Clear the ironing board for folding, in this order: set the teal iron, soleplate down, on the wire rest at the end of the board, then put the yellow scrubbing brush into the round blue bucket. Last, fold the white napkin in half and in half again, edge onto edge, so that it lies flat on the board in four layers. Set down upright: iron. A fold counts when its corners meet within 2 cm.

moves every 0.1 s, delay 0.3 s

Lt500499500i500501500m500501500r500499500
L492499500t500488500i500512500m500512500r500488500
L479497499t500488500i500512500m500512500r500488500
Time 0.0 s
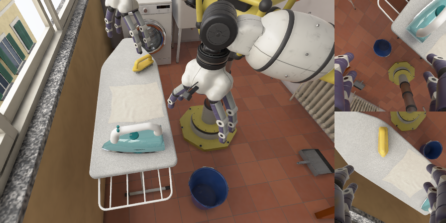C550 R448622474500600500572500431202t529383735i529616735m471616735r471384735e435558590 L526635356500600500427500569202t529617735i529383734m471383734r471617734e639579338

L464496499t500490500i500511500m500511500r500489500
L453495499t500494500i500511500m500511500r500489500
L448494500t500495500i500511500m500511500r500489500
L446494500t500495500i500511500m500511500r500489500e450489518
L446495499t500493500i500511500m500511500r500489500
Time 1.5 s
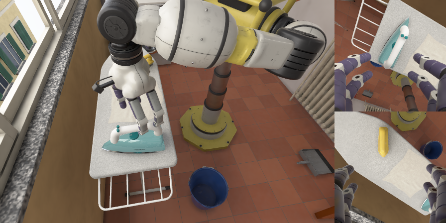C550 R448622474500600500572500431202t529383735i529616735m471616735r471384735e435558590 L467631356501600499452501588113t529574735i529437735m471437735r471564735e580575364

L480502500497515501500t500488500i500512500m500512500r500488500
L484501500497512501500t500488500i500505500m500505500r500495500
L488501500498509501500t500488500i500506500m500506500r500494500
L493501499498505501500t500487500
Lt500497499i500506499m500506499r500494499
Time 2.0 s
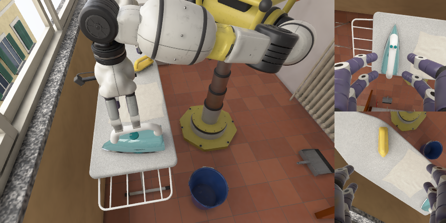C550 R448622474500600500572500431202t529383735i529616735m471616735r471384735e435558590 L455632356499600496483503598075t529554735i529454735m471454735r471547735e570576373

Lt500491497i500515496m500515496r500484496
Lt500495499i500505499m500505499r500494499
Lt500501501i500498501m500498501r500501501
L503506501500500501500t500498501i500496502m500496502r500504502
L508514503500501502500t500497501
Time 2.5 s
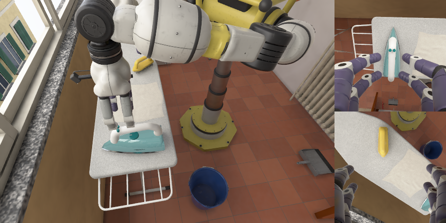C550 R448622474500600500572500431202t529383735i529616735m471616735r471384735e435558590 L454632356499600495485505599050t529541733i529466732m471466732r471534732e569576374

L513523504500501502500t500496500
L515529505500501502500t500499500i500502500m500502500r500498500
L512528504500501502500t500496498i500508498m500508498r500492498
L509524502t500497499i500503499m500503499r500497499
L505520501t500494499i500507498m500507498r500493498
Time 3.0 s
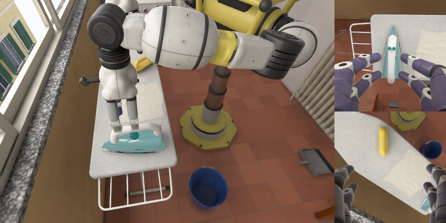C550 R448622474500600500572500431202t529383735i529616735m471616735r471384735e435558590 L459642358495600492486507599051t529539734i529463734m471463734r471537734e578580364

L502520500t500501501i500495501m500495501r500505501
L501519500i500495502e502505497
L500516499r500506502e502504498
L500510499m500498501
L500504500
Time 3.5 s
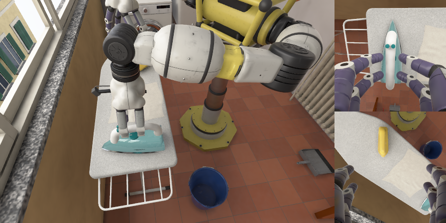C550 R448622474500600500572500431202t529383735i529616735m471616735r471384735e435558590 L461653358495600493486506599047t529537734i529464734m471464734r471536734e582585359

L500501500
Li500502500m500501500r500498500
Lt500496501i500506500m500505500r500495500
Lr500495500
Lt500495500i500506500m500505500r500495500
Lt500494500i500506500m500505500r500495500
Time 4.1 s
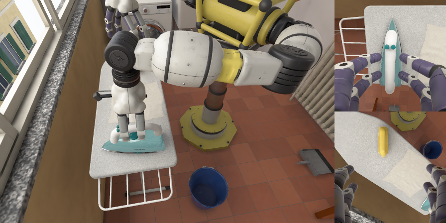C550 R448622474500600500572500431202t529383735i529616735m471616735r471384735e435558590 L461655358495600494486506599046t529537734i529465735m471464735r471536735e582586359

Lt500494500i500506500m500505500r500495500
Lt500495500i500506500m500505500r500495500
Lt500494500i500501500m500505500r500495500
Lt500494500m500505500r500495500
Lt500500499m500505500r500495500
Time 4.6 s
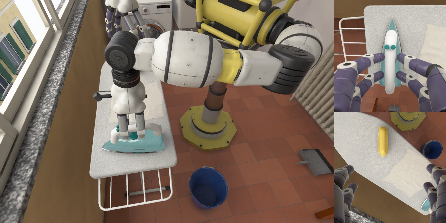C550 R448622474500600500572500431202t529383735i529616735m471616735r471384735e435558590 L461655358495600494486506599029t529527735i529473735m471472735r471528735e582586359

Lt500498499i500503499m500502499r500499499
Lt500492498i500511497m500509497r500492497
Lt500487496i500517494m500515494r500485494
Lt500485494i500520492m500520492r500481492
Li500520492r500482493
Lt500486495
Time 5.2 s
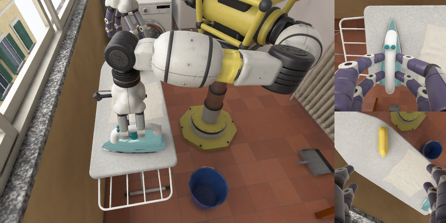C550 R448622474500600500572500431202t529383735i529616735m471616735r471384735e435558590 L461655358495600494486506599025t529524735i529474735m471474735r471524734e582586359

L500499500500500500500i500520493m500519493
hold
hold
hold
hold
L500498500
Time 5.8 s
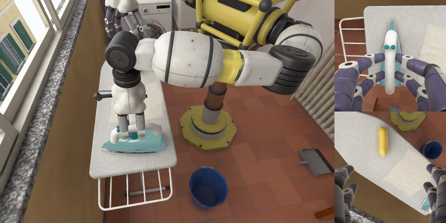C550 R448622474500600500572500431202t529383735i529616735m471616735r471384735e435558590 L461655358495600494487506599024t529524735i529475734m471475734r471523734e583586359

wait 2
L500486499
L501473495
L503465482
L506465467
L508478454
L508492449
L508500449
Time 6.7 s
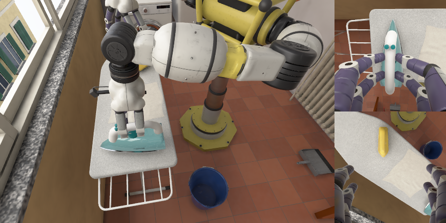C550 R448622474500600500572500431202t529383735i529616735m471616735r471384735e435558590 L462644350495600494487505599024t529524735i529475735m471475734r471523734e582582360

L508499448
L508498451
L507501456
L504511465
L502519477497499500500
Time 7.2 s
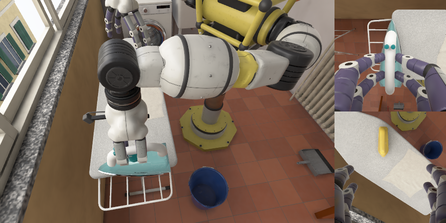C550 R448622474500600500572500431202t529383735i529616735m471616735r471384735e435558590 L466644320495600496487503599024t529524735i529475735m471475734r471523734e580584361

L501519490
L500514497
L499505501
hold
L500495501
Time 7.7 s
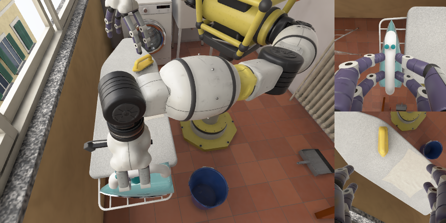C550 R448622474500600500572500431202t529383735i529616735m471616735r471384735e435558590 L467654310496600495486505599024t529524735i529475735m471475734r471524734e578589361

hold
hold
hold
hold
hold
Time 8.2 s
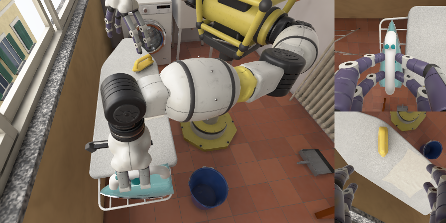C550 R448622474500600500572500431202t529383735i529616735m471616735r471384735e435558590 L467654310495600494486505599024t529524735i529475735m471475734r471524734e579590360

hold
L500496501
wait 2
L500501501
L500507501
L501509501
L501510500t500489496i500515494m500514495r500487495
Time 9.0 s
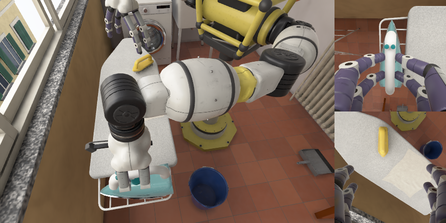C550 R448622474500600500572500431202t529383735i529616735m471616735r471384735e435558590 L467655311495600494486505599024t529524735i529475735m471475734r471523734e579590360

L500505500t500496499i500505499m500505499r500495499
Lt500501500i500499500m500499500r500501500
L500500500t500504500i500497500m500497500r500503500
Lt500505499i500495499m500496499r500504499
Lt500516499i500485499m500484499r500516499
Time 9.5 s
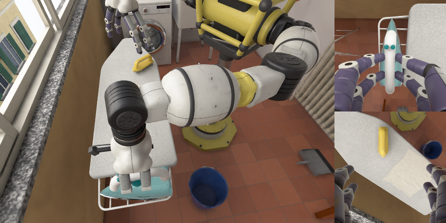C550 R448622474500600500572500431202t529383735i529616735m471616735r471384735e435558590 L467660311494600493486506599026t529525735i529473735m471474735r471525735e581592358

Lt500513500i500488500m500487500r500514500
L500502500500500500500m500492500
L500501500t500501500i500499500r500502500
hold
hold
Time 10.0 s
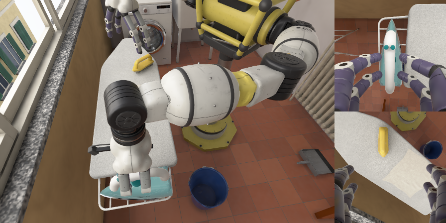C550 R448622474500600500572500431202t529383735i529616735m471616735r471384735e435558590 L467660311495600494486505599055t529540734i529460734m471460734r471539734e580592359

hold
hold
hold
L501500499
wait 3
R503501513500497500500t500512500i500488500m500488500r500512500 L500487501
R505502527500494500500 L501472502499500500500
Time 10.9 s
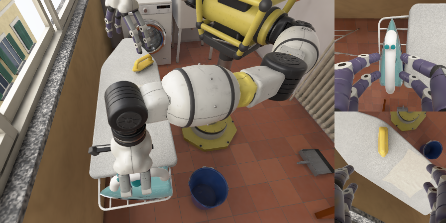C550 R448622474500600500572500431202t529383735i529616735m471616735r471384735e435558590 L467660311495600494486505599055t529540734i529460734m471460734r471540734e581592358

R508503542500491500500t500510499i500489499m500489499r500511499e494506539 L502456505498500500500
R510504550500489499500t500506499i500490499m500490499r500510499e495507546 L502450509
R510505553500488499500t500505500i500489500m500489500r500511500e495511549 L501457520499498499500t500495499i500507499m500507499r500493499
R510505554501487499500t500506500i500488500m500488500r500512500e497513547 L499469535500496499500t500498500i500502500m500503500r500498500
R511504553502488499500t500508500i500488500m500488500r500512500e499513544 L497485548500496499500t500494499i500510498m500510498r500491498
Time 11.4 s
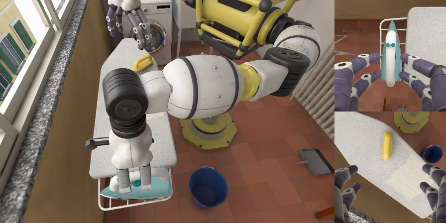C550 R451623487499600499579500439179t529397734i529602735m471602735r471398735e434560606 L468646312494600492486507599055t529540734i529460734m471460734r471540734e581584360

R511505553503488498500t500508500i500488500m500488500r500512500e501514543 L497497553501495499500t500501501i500499501m500499501r500502501
R510505552503488498500t500508500i500488500m500488500r500512500e502514542 L496501554503495499500e504494500
R510505553503488498500t500509500i500488500m500488500r500512500e504516542 L496502555504495499500
R510504553503488499500t500509500i500488500m500488500r500512500e506516543 L496501555504495499500i500498500m500498500
R510504554503488499500t500510500i500488500m500488500r500512500e508518543 L496501556504495499500
